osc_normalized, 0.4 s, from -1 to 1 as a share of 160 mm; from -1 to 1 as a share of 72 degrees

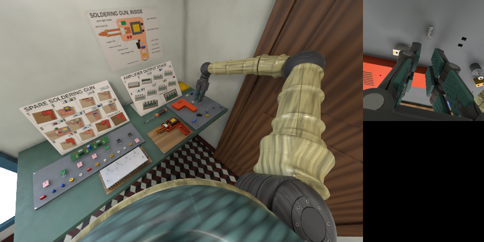R 764 -508 870, -5 20 -98, -97 -23 0, 19. Base. Head -27 47. Camera 122 -37 1454, 61 -30 -73, -45 -89 0

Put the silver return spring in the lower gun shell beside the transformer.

[-0.001, 0.002, -0.069, 0.002, 0.000, 0.016, 0.65, 0.000, 0.000, 0.000, 0.000, 0.000]
